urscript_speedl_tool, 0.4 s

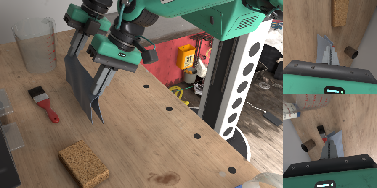R -173 404 689, -45 87 -22, 77 50 40, 3. L -87 404 525, -44 87 -22, -77 -49 -40, 3. Camera 523, 2 62 78, 100 -4 0

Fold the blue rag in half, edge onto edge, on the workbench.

speedl(in_tool([0.001, 0.075, 0.047, 0.11, -0.01, 0.01]), a=5) # right
rq_move(245) # right
speedl(in_tool([0.002, -0.069, 0.050, -0.12, 0.00, 0.00]), a=5) # left
rq_move(246) # left
